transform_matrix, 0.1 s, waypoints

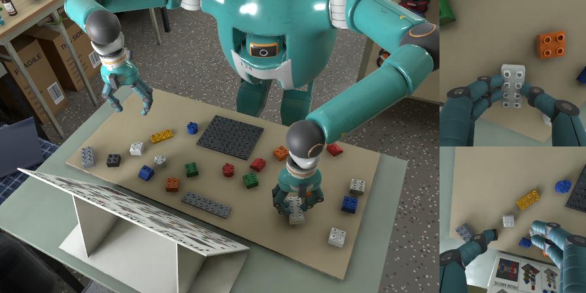R 509 -233 157, 0 0 -100, -27 96 0, 54, tips 0 -36 146, 12 35 146, -12 35 146. L 589 238 43, 0 0 -100, -37 93 0, 21, tips 0 19 145, 12 -19 146, -12 -19 146. Base. Camera 1056 305 784, -59 -31 -75, -38 92 -8
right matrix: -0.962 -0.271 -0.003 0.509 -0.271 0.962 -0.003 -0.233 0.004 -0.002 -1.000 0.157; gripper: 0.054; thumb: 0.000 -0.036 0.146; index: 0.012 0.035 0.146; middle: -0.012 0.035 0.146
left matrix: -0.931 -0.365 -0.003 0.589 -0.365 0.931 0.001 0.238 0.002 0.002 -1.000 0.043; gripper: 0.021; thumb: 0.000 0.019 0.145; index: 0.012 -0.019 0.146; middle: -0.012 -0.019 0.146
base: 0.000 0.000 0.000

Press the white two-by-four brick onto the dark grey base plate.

right matrix: -0.964 -0.267 -0.001 0.508 -0.267 0.964 -0.003 -0.234 0.002 -0.003 -1.000 0.158
left matrix: -0.931 -0.365 -0.001 0.585 -0.365 0.931 0.001 0.233 0.001 0.001 -1.000 0.076; gripper: 0.006; thumb: 0.000 0.017 0.144; index: 0.012 -0.018 0.146; middle: -0.012 -0.018 0.146
